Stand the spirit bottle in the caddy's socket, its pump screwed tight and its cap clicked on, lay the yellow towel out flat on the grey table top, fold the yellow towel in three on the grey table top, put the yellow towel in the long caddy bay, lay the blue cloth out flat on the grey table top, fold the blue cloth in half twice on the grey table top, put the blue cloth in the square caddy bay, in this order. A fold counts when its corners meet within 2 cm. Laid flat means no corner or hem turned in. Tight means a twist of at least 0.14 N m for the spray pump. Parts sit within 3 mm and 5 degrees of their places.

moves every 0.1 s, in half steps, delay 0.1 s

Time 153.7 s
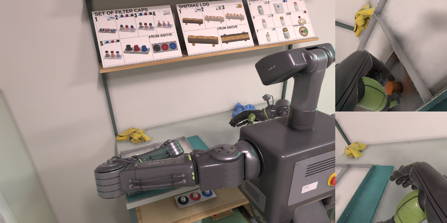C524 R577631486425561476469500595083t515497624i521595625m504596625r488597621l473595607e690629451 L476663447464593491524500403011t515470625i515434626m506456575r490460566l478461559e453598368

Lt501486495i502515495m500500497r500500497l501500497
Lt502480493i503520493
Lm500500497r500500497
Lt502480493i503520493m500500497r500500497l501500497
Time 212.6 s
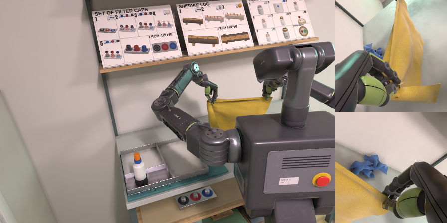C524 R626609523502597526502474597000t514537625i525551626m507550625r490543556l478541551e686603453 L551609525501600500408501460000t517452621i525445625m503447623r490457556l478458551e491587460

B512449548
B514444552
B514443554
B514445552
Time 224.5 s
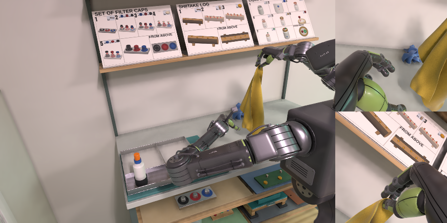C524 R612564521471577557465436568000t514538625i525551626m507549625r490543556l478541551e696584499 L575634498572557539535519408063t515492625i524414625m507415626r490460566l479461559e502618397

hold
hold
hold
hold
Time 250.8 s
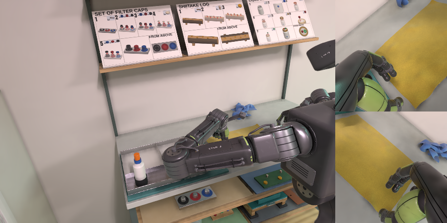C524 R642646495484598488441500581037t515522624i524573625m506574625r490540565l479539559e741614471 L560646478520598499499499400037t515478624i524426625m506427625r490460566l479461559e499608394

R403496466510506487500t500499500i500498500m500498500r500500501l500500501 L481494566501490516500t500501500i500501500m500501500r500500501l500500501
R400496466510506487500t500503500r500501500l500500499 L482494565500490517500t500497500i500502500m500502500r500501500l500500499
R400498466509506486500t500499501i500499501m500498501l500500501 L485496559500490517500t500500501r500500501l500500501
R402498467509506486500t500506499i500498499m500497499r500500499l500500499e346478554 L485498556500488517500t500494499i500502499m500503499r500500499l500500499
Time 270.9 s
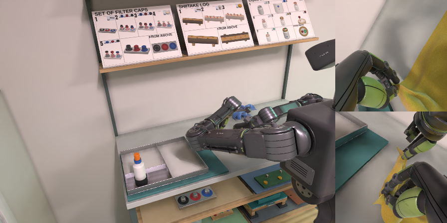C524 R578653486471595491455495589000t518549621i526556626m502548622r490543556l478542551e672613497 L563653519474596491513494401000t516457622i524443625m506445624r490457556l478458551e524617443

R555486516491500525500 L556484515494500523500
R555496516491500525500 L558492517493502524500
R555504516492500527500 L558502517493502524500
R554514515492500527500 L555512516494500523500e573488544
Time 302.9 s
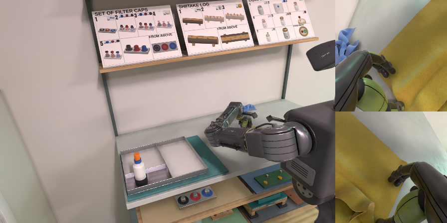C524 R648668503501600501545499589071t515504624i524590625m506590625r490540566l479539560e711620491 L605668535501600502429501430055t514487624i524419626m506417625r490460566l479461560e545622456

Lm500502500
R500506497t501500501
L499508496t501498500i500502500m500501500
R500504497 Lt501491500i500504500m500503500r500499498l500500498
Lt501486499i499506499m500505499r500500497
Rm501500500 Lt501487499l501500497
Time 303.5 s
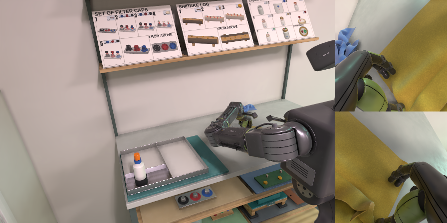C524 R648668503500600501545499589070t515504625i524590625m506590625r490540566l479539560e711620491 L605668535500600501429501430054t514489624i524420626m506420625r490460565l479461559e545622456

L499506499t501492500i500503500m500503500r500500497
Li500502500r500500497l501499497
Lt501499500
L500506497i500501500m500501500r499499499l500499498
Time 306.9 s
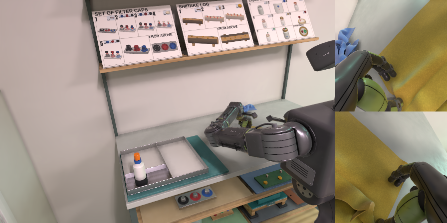C524 R648668503501600501545498589071t515504624i524590625m506590625r490540566l479539560e711620491 L605668535500600501429501430040t515480624i523426625m506426625r490459565l479461559e545622456

R500504497
L500508497
Lt500502501i500498501m500498501r500500501l500500501
Lt500503501i500497501m500497501
Rm500499500 L499506496t501504500i500496500
Lt501504500m500497500
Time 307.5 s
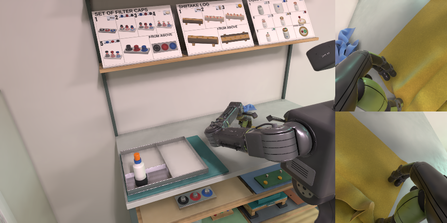C524 R648668503501600501545499589071t515504625i524590625m506590625r490540566l479539560e711620491 L605668535500600502429501430042t514481624i523425626m506424625r490459566l479461559e545622456

Lt501505500i501497499
Lt501505501i501498500m500497500
Li500499500
L497508497t502505501i500501500
Lt502505501
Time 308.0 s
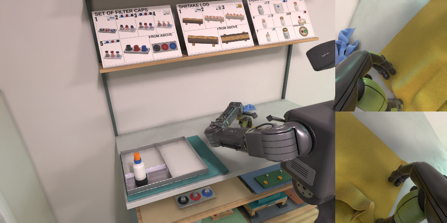C524 R648668503500600501545499589071t515504625i524590625m506590625r490540566l479539560e711620491 L605668535501600502428502430046t514482624i524421625m506421625r490459566l479461559e545622456

Rt500499500 L497508497t502506501m500501500
hold
L499506496
Lt502506500
R500504497
Rm500500501
hold
L496508496
hold
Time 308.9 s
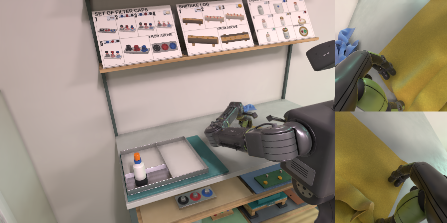C524 R648668503501600501545499589071t515503625i524590625m506589626r490540566l479539560e711620491 L605668535500600502428501430049t515486624i524422625m506422625r490459566l479461559e545622456

Rm500501500 Lt501503501
hold
Lt501503501
Rt500500499
R500506497 L499508496
Lt501503500
L497506497
hold
Rt500501501 Lt500503500
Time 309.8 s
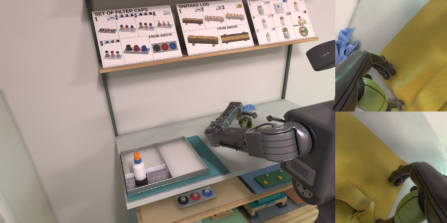C524 R648668503501600501545498589071t515503624i524590625m506590625r490540566l479539560e711620491 L605668535500600501429501430048t516485624i524422625m506422625r490459566l479461559e545622456

R499504499
L499508496
Lt500502500
Lt500502501
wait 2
Lt501502500
L497506497
hold
R500504497
L499506499
Lt501501500
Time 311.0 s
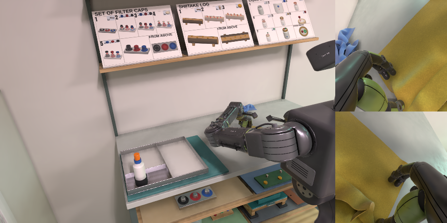C524 R648668503501600501545499589071t515504624i524590625m506590625r490540566l479539560e711620491 L605668535500600501429501430048t515485624i524422625m506422625r490459566l479461559e545622456

L497508497
hold
Lt500501501
L499506496t500501501
R500506497
hold
hold
R500504497m500500499 Lt501501500
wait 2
Lt501495500i500502500m500502500
Rm500500501 Lt501484497i499507499m500507498r500500498l500499498
Lt502473494i499512498m500512497r500500497l501500497
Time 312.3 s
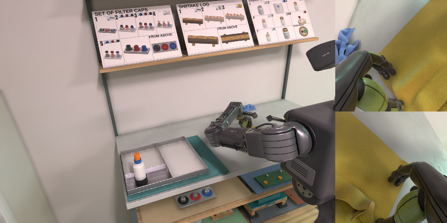C524 R648668503500600501545499589070t515504624i524590625m506590624r490540566l479539560e711620491 L605668535500600501429501430047t515484624i524423625m506423625r490459566l479461559e545622456

R501506499 Lt502474493i499512498m500512497l501500497
Rt501499500 L500504500t499512502i501496501m500496502r500500502l500500502
R500498497500500500500 L500498497t498524505i501490502m500491503r500500502l500500502
L500498497t498527505i501488503r500500502
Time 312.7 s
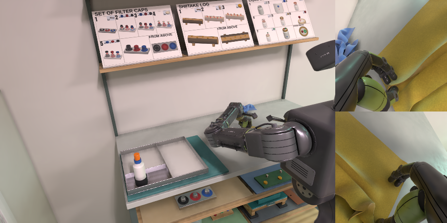C524 R648668503500600501545499589071t515504624i524590625m506589625r490540566l479539560e712620490 L605669535501600502429502430015t516463620i523434623m506433623r490460563l479461557e545623456

Lt500519502i500494501m500496501r500500501l500500501
Rt499500500 Li500501500m500499500
hold
Lt501504500m500501500
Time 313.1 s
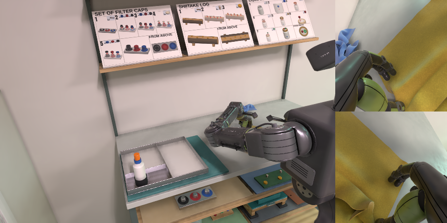C524 R648668503500600501545499589071t516503624i524590625m506590625r490540566l479539560e712619490 L606668535501600502428502430050t514488625i524423626m506424625r490459566l479461559e545622456

Lt501501500
R499496499t500498500i500502500m500502500 Lt501499500
R499492499m500503500 Lt501498500
R499490499e500486506 Lt501496500
Rm500501500 Lt501495500
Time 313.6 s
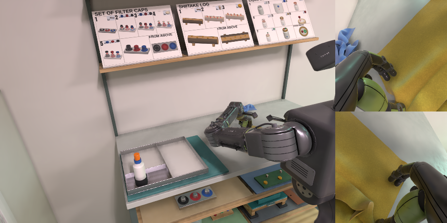C524 R648668503501600501545499589074t515502624i524591625m506591625r490540566l479539560e711619491 L605668535500600501428501430050t515489625i524425626m506425625r490459566l479461560e545622456

Lt501494499
Lt501493499
Rt500505500i500495500m500495500 Lt501493499
Lt501494500
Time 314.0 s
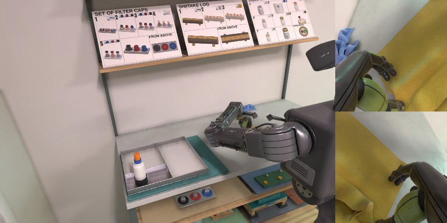C524 R648667503500600501545499589075t515502624i524592625m506592625r490540566l479539560e711618491 L605668535500600501429501430046t515485624i524425626m506425625r490459566l479461560e545622456

Rt500505500i500495500m500495500
Ri500499500m500499500 Lt500496500
Rt500512500i499494500m500494499r500500499l500500498 Lm500499500
Rt500503500i500498500m500498500r500500501l501500500
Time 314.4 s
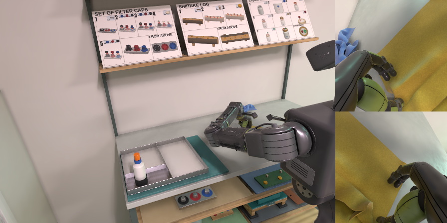C524 R648667503500600501545499589064t515508624i524586625m506587625r490540566l479539560e711618491 L605668535500600501429501430041t515481624i524425626m506425625r490459566l479461560e544623456

Rt500499500r500500501
Ri500502500l500500501
hold
Ri500501500
Lt500498500
hold
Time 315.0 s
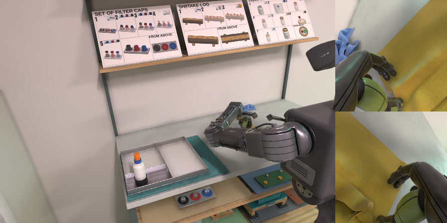C524 R648667503500600501545499589061t515509624i524585625m506585625r490540566l479539560e711618491 L605668535500600501429501430041t515481624i524425626m506425625r490459566l479461560e544623456

Lt500499500
hold
hold
R500498500
hold
R500498500 Lt500499501
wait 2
Lt499500500
hold
R500502497
R499506496
R497508497501500499500
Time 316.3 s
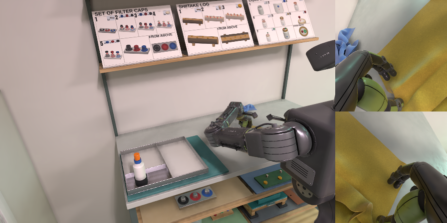C524 R648667503500600501545499589061t515509624i524585625m506585625r490540566l479539560e712618491 L605668535500600501429501430042t515481625i524425626m506424625r490459566l479461560e545622456

R497506497
R500506497
Rt501504500i500497500m500497500
R500504497t501510500i500495500m500495499r500500499l500500499 Lt500501499
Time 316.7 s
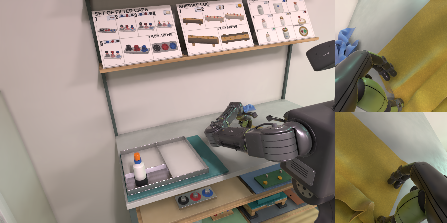C524 R648668503501600501545498589061t514509624i524585625m506585625r490540566l479539560e711618491 L605668535500600501429501430042t515481625i524425626m506424625r490459566l479461560e545622456

Rt502523497i499489499m500489498r500500497l500500497
R499502499t503533494i499485498m500485497l501500497
Rt502525495i499488498m500488498r500500497 Lm500501500
Rt500510498i500492499m500492499r500500497l501501497
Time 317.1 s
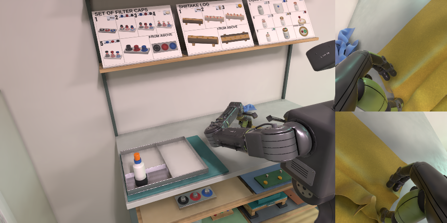C524 R648669503501600501545499589030t516529622i523574624m506574623r490540564l479539557e711618491 L605668535501600501429501430042t515481624i524425626m506425625r490459566l479461560e545623456

R500500497t498478505i501510502m500509503r500500502l500500502 Lt500500501
Rt498476505i502514502r500501503l500500502
R499498499i502515502 L500498497
Rt500486501i501506500m500505500r500500502l500500502
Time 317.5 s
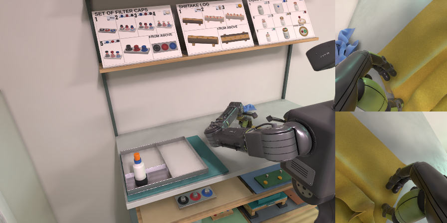C524 R648668503501600502545498589034t515526623i524576625m506575625r490540564l479539558e711618491 L605668535501600502429502430042t515481624i524425626m506425625r490459566l479461560e544623456

Rt500488501i500499500m500503500
Rt500489500i499496499
Ri499497500m500499500
Rt501494500
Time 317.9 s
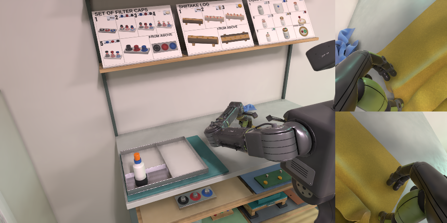C524 R648668503501600501545498589050t515515624i524580625m506580625r490540566l479539559e711618491 L606668535500600501428501430042t515482625i524425626m506425625r490459566l479461560e545622456

Ri500499500 Lt501500500
Rt501497501
R500496497500502500500t501499501
R499494496500504500500t501497500i500502500m500502500e494488506
R497492494500504500500t500498500
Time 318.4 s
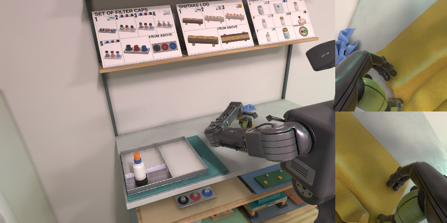C524 R648668503501600501546499589052t515511625i524578625m506578625r490540566l479539560e711618491 L605668535501600501428501430042t515481624i524425626m506425625r490459566l479461560e545623456

R493492490499504499500i500505500m500504500e487484510
R489496480t500501500e480482514
R488498479500500500500t500501500i500503500m500503500e480480514
R492502483m500502500e487486510
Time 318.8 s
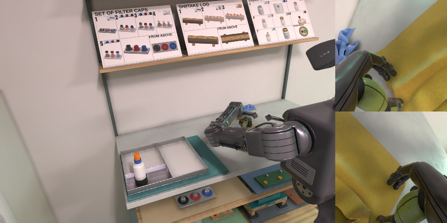C524 R647667501501600500548499588058t515509625i524582625m506582625r490540566l479539560e708615493 L605668535501600501429501430042t515482624i524425626m506425625r490459566l479461560e545622456

R494504491i500501500
hold
hold
hold
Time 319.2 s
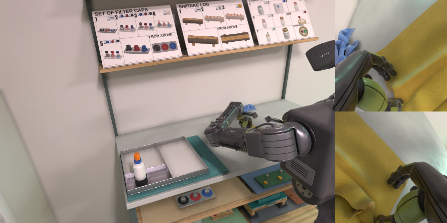C524 R646668499501600500548499588059t515510625i524584625m506584625r490540566l479539560e706613495 L605668535500600501428501430042t515481624i524425626m506425625r490459566l479461560e545623456

hold
R501502499 L499500499
R500504497501500499500 L499502499
R500506497 L500504497
hold
Lt501501500
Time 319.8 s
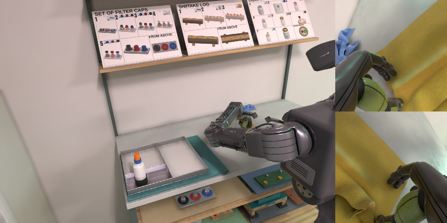C524 R646668499501600501548499588059t515510624i524584625m506584625r490540566l479539560e706613495 L605668535501600502429501430042t515481624i524425626m506425625r490459566l479461560e545623456

R501504499t499500500 L499506499
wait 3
Rt499501500
R500504497500500500500 L500504497500500500500
hold
hold
Rt500505500i500495500m500495500 L499506499500500500500t500496500i500506500m500505500
hold
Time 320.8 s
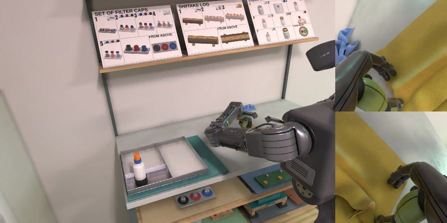C524 R646668499500600500548500588059t515509624i524584625m506584625r490540566l479539560e706613494 L605668535500600501429501430042t515482624i524425626m506426625r490459566l479461560e545622456

Ri500495500 L500504497i500506500m500505500
Rt500505500i500495500m500495500 Lt500496500i500506500m500505500
Ri500495500 Lt500496500i500506500m500505500
Rt500505500i500495500m500496500 Lt500496500i500506500m500505500
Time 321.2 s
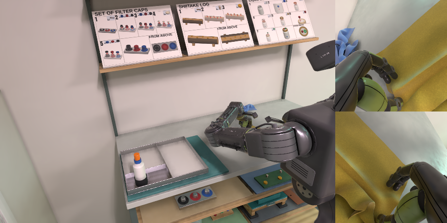C524 R646668499500600500548500588051t515511624i524577625m506578625r490540566l479539560e706613494 L606668535500600501429501430032t515479624i524432626m506433625r490459566l479461560e545622457

Rt500499500i500495500m500496500 Lt500495500i500507500m500505500
Rt500499500i500495500m500496500 Lt500495500i499507500m500505500
Ri500495500m500496500 Lt501495500i499507499m500505500
Ri500495500m500496500 L497506497t501494500i500507499m500505500
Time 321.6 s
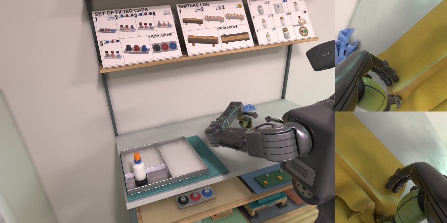C524 R646668499500600500548500588046t515511624i524571625m506573625r490540566l479539560e706613494 L606668535500600501429501430021t514475624i524440626m506439625r490459566l479461560e545622457

Ri500495500m500496500 Lt501494500i500507500m500505500
Ri500495500m500496500 Lt500494500m500505500
Ri500495500m500496500 Lt500499500i499507500m500506500
Ri500494500m500496500 L499506499i499508498m500506500
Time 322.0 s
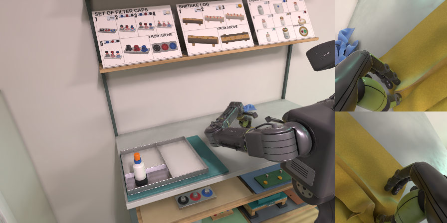C524 R646668499500600500548499588041t515511624i524566626m506568625r490540566l479539560e706613494 L606668535500600501429501430012t515471625i524445627m506445626r490459566l479461560e545622456

Ri499494500m500496500 Lm500506500
R500506497t500501500i499494500m500496501 Li500504499m500506500
Ri500494499m500496500 Lt501485497i499504499m499505497r500500499l500500499
Ri500493499m500495500 Lt503471491i496510496m498511493r500500497l501500497
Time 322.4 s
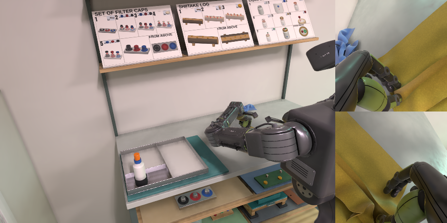C524 R646668499500600501548499588036t515510624i524561626m506563625r490540566l479539560e706613494 L606668535500600501429501430006t515473625i524452625m507451626r490459566l479461560e545622457

Ri500494500m500495500 Lt505461483i494515492m498515489
Ri500495500m500495500 Li495517492m499513492r500500497l501499497
Ri500495500m500495500 Lt505468484r500500497l501500498
Ri500494499m500495500 Lt504468485m499512493l500500498
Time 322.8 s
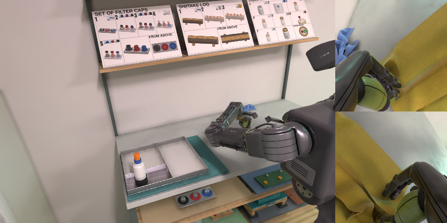C524 R646668499500600501548499588029t515511624i524554626m506557625r490540566l479539560e706613494 L605668535500600501429501430000t515464623i523453625m506456623r490459562l479460556e545623456

Ri500495499m500495500 Lt504467484i494517491m498513492r500500497l500500498
Ri500496499m500495500 Ll500500498
Rm500496500 Lm498513492r500499497l500499498
Rm500496500 Li494516492l500499498
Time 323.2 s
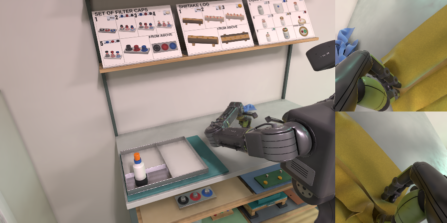C524 R646668499500600500548500588022t515511624i524548625m506550625r490540566l479539560e706613494 L605668535500600501429501430000t515464623i524453625m506456623r490460559l479460553e545623456

Rt501518498i498497499m499496498r500500499l500500499 Lt504467484r499499498
Rt502532494i496491496m499491494r500500497l500500497 Lr499499498l500499499
Rt503542488i495486493m498487491 Ll500499499
Ri495487493m498488493r500500497l501500497 Lr500499499
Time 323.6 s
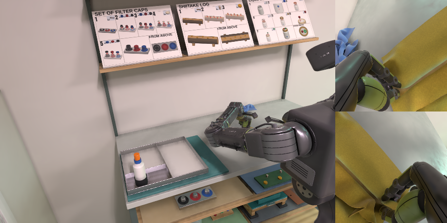C524 R646669499500600500548500588003t515526623i522545624m506544622r490540564l479539558e706613494 L605668535500600501429501430000t515464623i524453625m506456623r490458557l478459552e545623456

Rt503529490r500500497l501501498 Lr500499499
Rt503529490m498488494l501501498
Rt504530489r500500497l500500498
Rt504531489m498488493l500500498
Rt504531488r499500497l500500498
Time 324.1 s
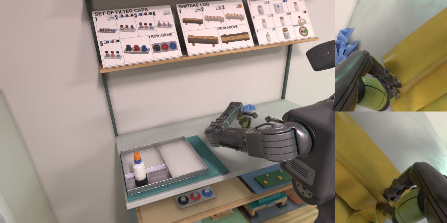C524 R646669499500600500548500588000t515529623i524544623m506543623r491540561l479540554e706613494 L605668535500600501429501430000t515464623i524453625m506456623r490457556l478458551e545623456

Rt504531488i494488494l500501498
Rt504531488r500501498
Rl500501499
Rm498488492r500501499
